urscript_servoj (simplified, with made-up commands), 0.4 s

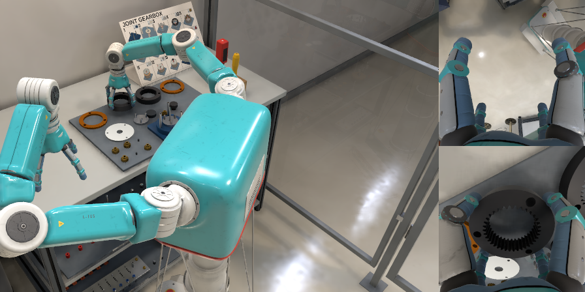R joints 87 63 -98 65 -72 73 22, 562 -428 911, 0 0 -100, -99 11 0, 106, tips 0 -60 124, 60 0 124, 0 60 124, -60 0 124. L joints 98 76 -46 115 -54 115 -16, 322 269 1205, 0 0 -100, 0 -100 0, 126, tips 0 73 123, 73 0 123, 0 -73 123, -73 0 123. Torso joints 430. Base. Camera -266 888 1947, 21 -74 -64, -94 -33 6
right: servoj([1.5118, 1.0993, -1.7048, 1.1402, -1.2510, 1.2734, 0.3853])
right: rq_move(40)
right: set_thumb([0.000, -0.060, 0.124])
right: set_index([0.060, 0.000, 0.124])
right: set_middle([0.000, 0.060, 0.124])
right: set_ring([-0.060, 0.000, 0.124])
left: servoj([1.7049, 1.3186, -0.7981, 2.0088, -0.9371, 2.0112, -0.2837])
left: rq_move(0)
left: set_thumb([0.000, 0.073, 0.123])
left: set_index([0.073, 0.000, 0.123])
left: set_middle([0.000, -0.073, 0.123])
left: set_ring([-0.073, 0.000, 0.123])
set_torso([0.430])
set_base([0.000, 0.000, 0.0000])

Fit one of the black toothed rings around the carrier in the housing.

right: servoj([1.6465, 1.1485, -1.6862, 1.1484, -1.2217, 1.4258, 0.3738])
right: rq_move(70)
right: set_thumb([0.000, -0.051, 0.125])
right: set_index([0.044, 0.000, 0.126])
right: set_middle([0.000, 0.042, 0.125])
right: set_ring([-0.043, 0.000, 0.126])
left: servoj([1.7037, 1.3201, -0.7976, 2.0110, -0.9369, 2.0098, -0.2837])
set_base([0.000, 0.000, -0.0001])
